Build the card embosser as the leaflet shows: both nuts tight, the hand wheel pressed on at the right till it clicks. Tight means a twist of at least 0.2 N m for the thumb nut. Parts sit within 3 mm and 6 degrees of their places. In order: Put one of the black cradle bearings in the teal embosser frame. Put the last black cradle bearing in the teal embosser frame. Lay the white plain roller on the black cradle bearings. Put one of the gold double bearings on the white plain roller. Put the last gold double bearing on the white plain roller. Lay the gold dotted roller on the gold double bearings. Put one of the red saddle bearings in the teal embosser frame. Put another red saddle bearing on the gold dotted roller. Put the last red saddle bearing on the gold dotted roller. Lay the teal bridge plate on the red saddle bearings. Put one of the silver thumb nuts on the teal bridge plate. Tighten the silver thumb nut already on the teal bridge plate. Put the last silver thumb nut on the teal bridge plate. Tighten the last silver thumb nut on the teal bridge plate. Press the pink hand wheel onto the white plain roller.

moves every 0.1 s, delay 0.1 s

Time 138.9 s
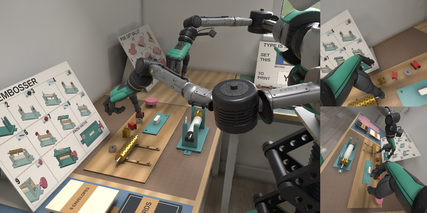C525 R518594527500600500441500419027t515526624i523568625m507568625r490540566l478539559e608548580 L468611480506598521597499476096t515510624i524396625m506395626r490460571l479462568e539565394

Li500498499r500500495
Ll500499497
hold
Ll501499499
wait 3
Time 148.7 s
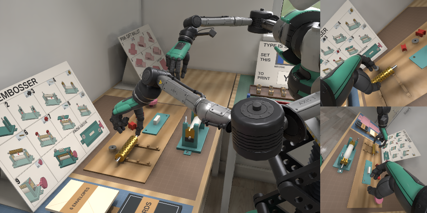C525 R518594527500600500441500419027t515526624i523568625m507568625r490540566l478539559e608548580 L472616453502600501595499468042t515482624i523425625m506425625r490460566l479461560e544567374

L500502499499499501500
hold
hold
L500515501
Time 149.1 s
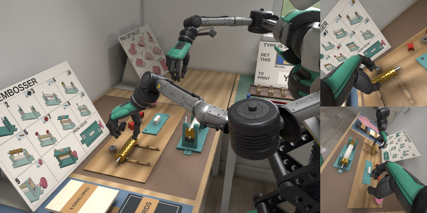C525 R518594527500600500441500419027t515526624i523568625m507568625r490540566l478539559e608548580 L472618453501600501595499470042t515482624i523425625m506425625r490460566l479461560e544567374

L501528502499500501500e501508504
L502533502
L501524501
L501514500
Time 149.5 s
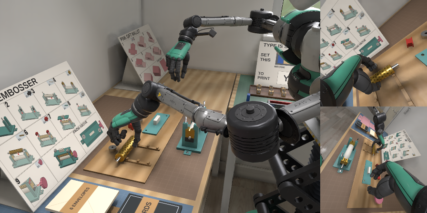C525 R518594527500600500441500419027t515526624i523568625m507568625r490540566l478539559e608548580 L472627453500600500595499470042t515482624i523425625m506425625r490460566l479461560e545571376

L500504500
hold
hold
Lt500495500i500504500m500504500
hold
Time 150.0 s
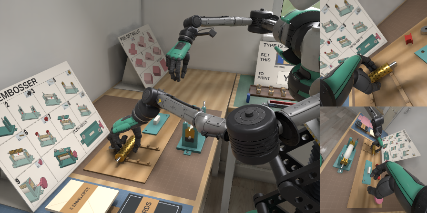C525 R518594527500600500441500419027t515526624i523568625m507568625r490540566l478539559e608548580 L472630454500600500595500470042t515482624i523425625m506425625r490460566l479461560e545572376

Li500504500m500504500
Lt500496500i500504500m500504500
Lt500496500i500504500m500504500
Li500504500m500504500
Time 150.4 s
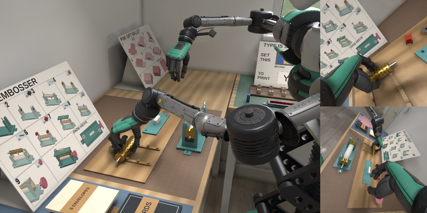C525 R518594527500600500441500419027t515526624i523568625m507568625r490540566l478539559e608548580 L472630454500600500595500470031t515476624i523430625m506430625r490460566l479461560e545572376

Lt500501500i500504500m500504500
Li500504500m500504500
Li500504500m500504500
Lt500494499i500502499m500502499
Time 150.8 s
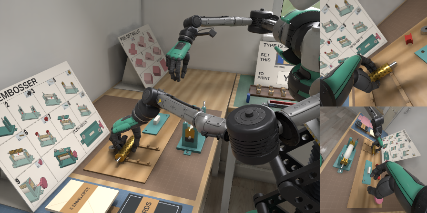C525 R518594527500600500441500419027t515526624i523568625m507568625r490540566l478539559e608548580 L472630453500600500595500470027t515477624i524435625m506435625r490460566l479461560e545572376

Lt501481495i499507498m500506497r500499498l500499498
Lt503470490i498512496m500511495r500500497l501500497
Lt503468488i498515495m499514494
Li498516495m499515494r500500497l501499497
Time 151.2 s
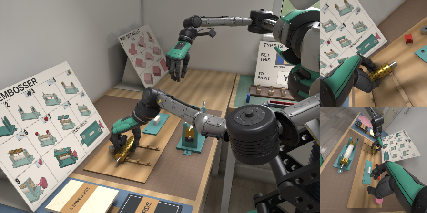C525 R518594527500600500441500419027t515526624i523568625m507568625r490540566l478539559e608548580 L472630453500600500595500470023t515473624i523435625m506435625r490460564l479461557e545572376

Lt503470489r500500497l501500498
Ll500500498
L500497499r500500497l500500498
L500495499
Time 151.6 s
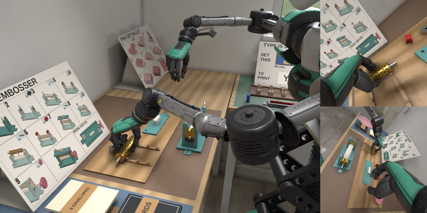C525 R518594527500600500441500419027t515526624i523568625m507568625r490540566l478539559e608548580 L472630453500600500595500470023t515473624i523436625m506436625r490460560l479461554e545572376

L500490499r500499497l500499498
L501484500
L502475501
L503464502r500499499l500499498
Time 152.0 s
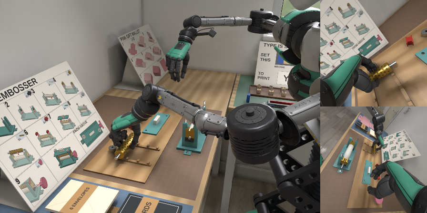C525 R518594527500600500441500419027t515526624i523568625m507568625r490540566l478539559e608548580 L472626453500600500595500470023t515473624i523436625m506436625r490459558l479460553e545571375

L512459506
L527462513e498485495
L540468519r500499499e498487496
L547471521e498489499
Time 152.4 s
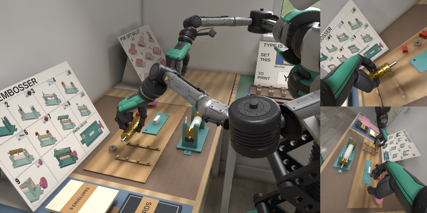C525 R518594527500600500441500419027t515526624i523568625m507568625r490540566l478539559e608548580 L481610458500600500595500470023t515473624i523436625m506436625r490458557l478459551e544564373

L549473522e497492502
L550474523e496492507
L551479524e495494512
L552484526e494496516
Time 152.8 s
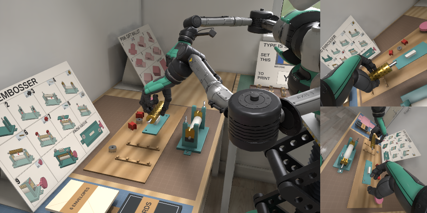C525 R518594527500600500441500419027t515526624i523568625m507568625r490540566l478539559e608548580 L501600466499600500595501470023t515473624i523436625m506436625r490458556l478459551e542562375

L552491526e494499520
L553498525e494502523
L550502522e495503523
L544506519500500498500e496505522
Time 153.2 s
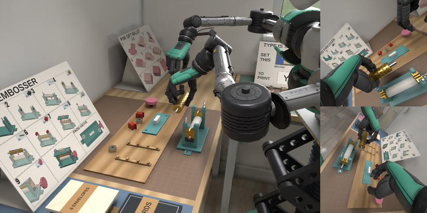C525 R518594527500600500441500419027t515526624i523568625m507568625r490540566l478539559e608548580 L519598475500600500595500470023t515473624i523436625m506436625r490458556l478459551e541561381

L530505513
L515503506
hold
hold
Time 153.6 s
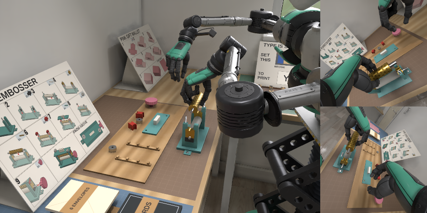C525 R518594527500600500441500419027t515526624i523568625m507568625r490540566l478539559e608548580 L529600479501600500595499470022t515473624i523436625m506436625r490458556l478459551e540563387

hold
L500500501500501500500
L500502501500501501500
L500512500
L500521499
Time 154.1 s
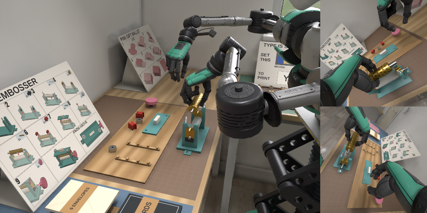C525 R518594527500600500441500419027t515526624i523568625m507568625r490540566l478539559e608548580 L529602480500600500595500469022t515473624i523436625m506436625r490458556l478459551e540564387

L500525499
L501523500
L501519500
L500516500
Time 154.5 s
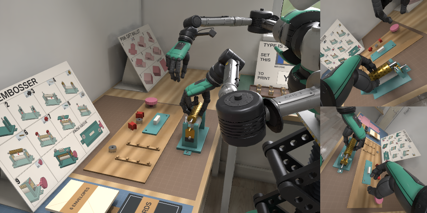C525 R518594527500600500441500419027t515526624i523568625m507568625r490540566l478539559e608548580 L529611479501600500595499469022t515473624i523436625m506436625r490458556l478459551e541568386

L500513499
L501511499e501502499
L500506499
L500501500
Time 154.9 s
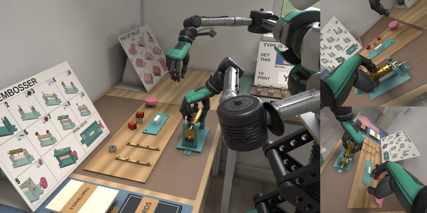C525 R518594527500600500441500419027t515526624i523568625m507568625r490540566l478539559e608548580 L529616479500600500595500469022t515473624i523436625m506436625r490458556l478459551e542570386

hold
hold
hold
R485508496500496500500t500499500i500501500m500501500 Lt502477493i499512496m500511496
R469516492500491500500 Lt501492498i500504499m500504499
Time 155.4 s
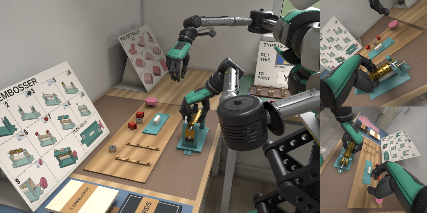C525 R517595526500600499442500418027t515526624i523568625m507568625r490540566l478539559e606548579 L529616479500600500595500469023t515473624i523436625m506436625r490458556l478459551e542570386

R458522490500488500500 L499498500t500501500i500499500m500499500
R455523490500488500500 L499496500t500501500
R455523491500488501500 L500480501t500501500i499498500m500498500
R454522491500487501500 L500464501t500501500i500498500m500498500
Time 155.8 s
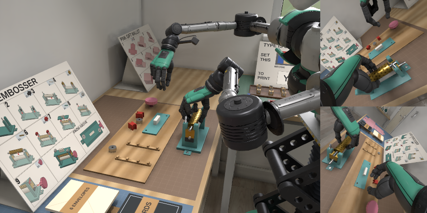C525 R499604523501600499457500410029t515525624i523569625m507569625r490540566l478539559e586552571 L529614479500600500595500469028t515476624i524434625m506434625r490458556l478459551e541569386

R454522491500487501500 L497453499500501500500t500504500i500494500m500495500r500501501l500501501e494479501
R455524490500488501500 L492455495500504500500t500505500i500493500m500493500r500503503l501502503e496478495
R463526490500490501500 L475468485500511500500i500494500r500501506l500502505e502484477
R474524492501493501500 L458483476500518500500m500496500r500501505e508490462
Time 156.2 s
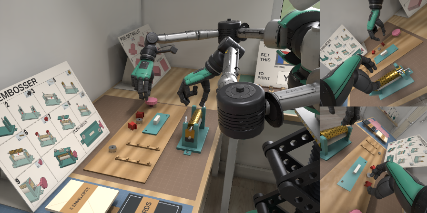C525 R482614519501600498473499404029t515525624i523569625m507569625r490540566l478539559e566557555 L525597478500600500593500463038t515480624i523427625m506427625r490460559l479461553e540562383

R487517495501496501500 L447493471500522500500l500500502
L444496472500524500500r500500502l500499503
L444497473500524500500r500500502
L444497474501524500500
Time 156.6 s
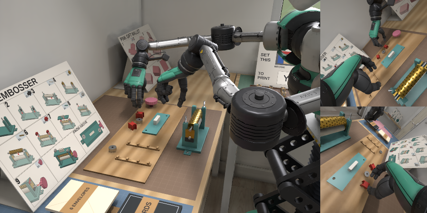C525 R479618518500600499476499403029t515525624i523569625m507569625r490540566l478539559e562559549 L503595467500600499576499436040t515481624i523426625m506426625r490460563l478460557e544560369

L444497474501524500500r500500502l500500502
L444497474501524500500r500500502l501501502
L447497475500523501500
L453498478500520501500
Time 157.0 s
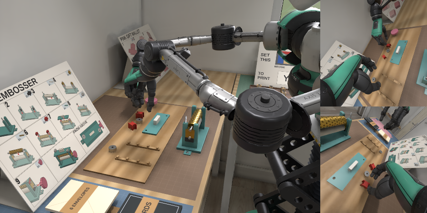C525 R478618518500600499476499403029t515525624i523569625m507569625r490540566l478539559e563559549 L481594456501600500552499414040t515481624i523426625m506426625r490460565l479461560e544560371

L471499486500513501500
L489499494
hold
L501499499
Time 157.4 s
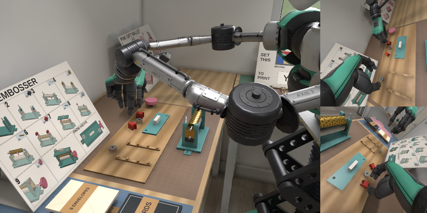C525 R478618518500600499476499403029t515525624i523569625m507569625r490540566l478539559e563559549 L473593453501600500541499409040t515481624i523426625m506426625r490460566l479461560e542560375

hold
R500507500500501500500
R501520499500502499500
R501528498
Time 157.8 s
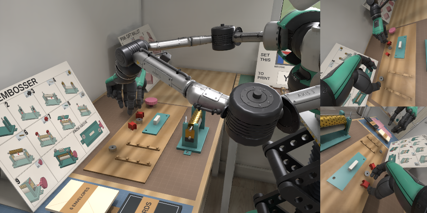C525 R479620518500600499475499403029t515525624i523569625m507569625r490540566l478539559e563560549 L474593453500600500541500409040t515481624i523426625m506426625r490460566l479461560e542560374

R501525498
R501517499
hold
hold
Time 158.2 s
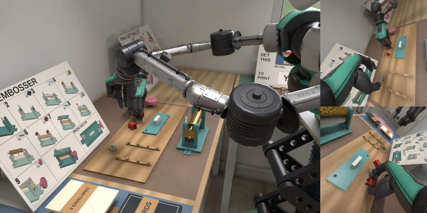C525 R479629517501600499474500403029t515525624i523569625m507569625r490540566l478539559e562565547 L474593453500600499541499409040t515481624i523426625m506426625r490460566l479461560e542560374

hold
hold
Rt500503500i500498500m500497500
Rt500505500i500496500m500495500
Rm500495500
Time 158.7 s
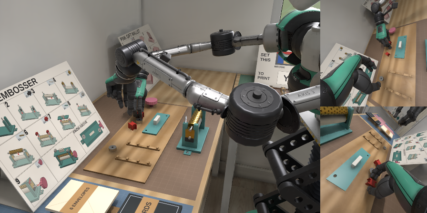C525 R479629517501600499474500403025t515527624i523567625m507567625r490540566l478539559e562564547 L474593453500600499541499409040t515481624i523426625m506426625r490460566l479461560e542560374

Rt500504500i500496500m500495500
Rt500504500i500496500m500495500
Ri500496500m500495500
Rt500499500i500496500m500499500
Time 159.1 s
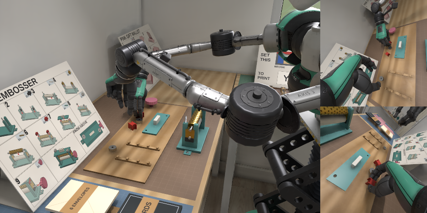C525 R479629517501600499474500403017t515530625i523563625m507562626r490540566l478539559e562564547 L474593453500600499541499409040t515481624i523426625m506426625r490460566l479461560e542560374

R500500500t500501500i500499500m500498499
Rt501512496i499496498m499494497r500500499l501500499
Rt503524492i499492497m499489495r500500497l501500497
Rt503530488i498488495m499487494
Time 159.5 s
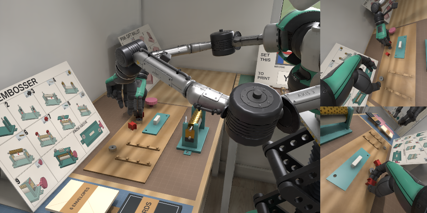C525 R479629517501600499474500403015t515531624i523562625m506561625r490540566l479539559e562564547 L474593453500600499541499409040t515481624i523426625m506426625r490460566l479461560e542560374

R500496500t503527489r500500497
R500492500i498487496m499486494r500500497l501500498e502493503
R500482500r500500497l501501498e501488505
R501473500r500500497l500501498
